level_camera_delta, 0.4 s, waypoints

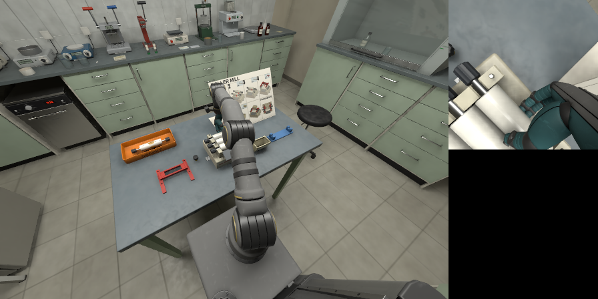R -8 548 568, 36 66 -66, -33 75 57, 29, tips 13 19 105, 18 60 106, 4 60 106. Base. Head -29 50. Camera 642, 0 76 65, 100 0 0

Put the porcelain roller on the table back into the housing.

R500499500500500500501t499499500i500501500m499501500 B500500500 E500500
